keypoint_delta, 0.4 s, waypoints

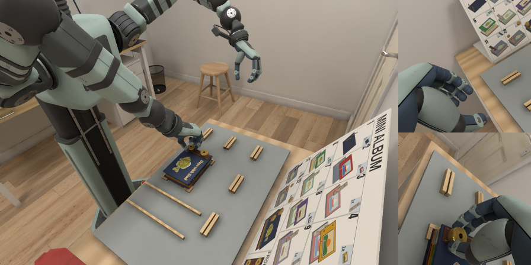R -65 481 519, 0 100 0, 86 0 51, 11, tips 11 27 104, 20 50 104, 5 52 104, -9 35 47. L 121 341 685, -23 91 -35, -83 0 56, 30, tips 13 -18 104, 18 -61 105, 3 -61 105, -11 -61 102. Base. Camera 534, -5 63 77, 100 8 0

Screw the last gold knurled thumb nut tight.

R501500500497499498504499503t500499499i500502500m499502500r500500501 L500500500496500503504500498t500500500i500500500m500500500r500500500 B500500500
